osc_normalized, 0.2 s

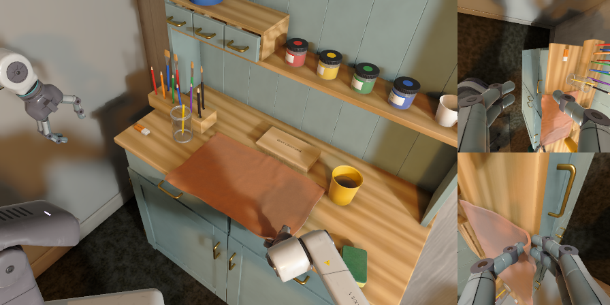R 406 -455 833, 59 -12 -80, -66 50 -56, 7, tips 0 -22 146, 12 4 148, -12 1 147. L 699 75 1069, 24 -25 -94, 66 -67 35, 61, tips 0 39 145, 12 -38 147, -12 -39 147. Camera -78 -240 1727, 68 -11 -72, -14 -99 2

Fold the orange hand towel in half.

[0.000, 0.000, 0.000, 0.000, 0.000, 0.000, 1.00, 0.000, 0.025, -0.006, 0.000, -0.024, -0.010, 0.000, -0.017, -0.018, 0.000, 0.000, 0.000, 0.000, 0.000, 0.000, 0.04, 0.000, 0.000, 0.000, 0.000, 0.000, 0.000, 0.000, 0.000, 0.000]
